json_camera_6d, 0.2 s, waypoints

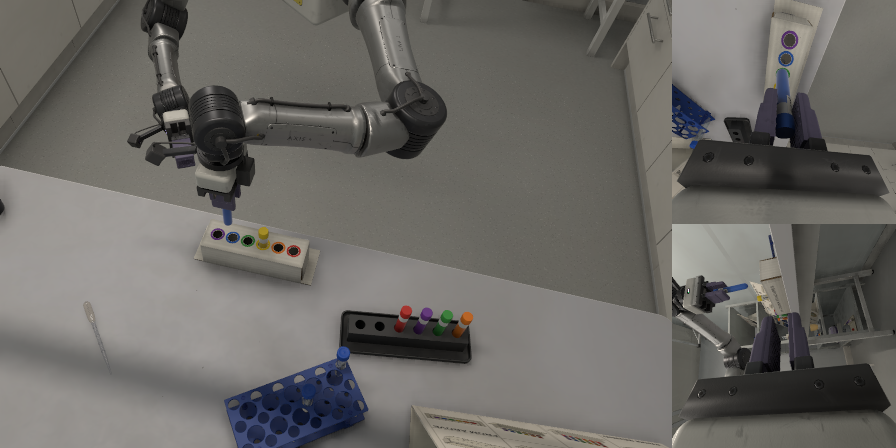R -328 -142 1224, 30 79 -53, -8 57 82, 13. L -182 -47 938, -8 57 82, 20 -79 58, 18. Base. Camera 937, 8 -58 -81
{"right": {"position": [-0.328, -0.142, 1.224], "rotation": [-0.950, 0.201, -0.239, -0.085, 0.573, 0.816], "gripper": 0.013}, "left": {"position": [-0.182, -0.047, 0.938], "rotation": [-0.976, -0.211, 0.051, 0.201, -0.792, 0.577], "gripper": 0.018}, "base": [0.000, 0.000, 0.000]}

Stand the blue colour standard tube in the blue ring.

{"right": {"position": [-0.328, -0.142, 1.225], "rotation": [-0.950, 0.206, -0.236, -0.080, 0.569, 0.818], "gripper": 0.013}, "left": {"position": [-0.183, -0.033, 0.962], "rotation": [-0.978, -0.201, 0.049, 0.191, -0.791, 0.581], "gripper": 0.015}, "base": [0.000, 0.000, 0.000]}
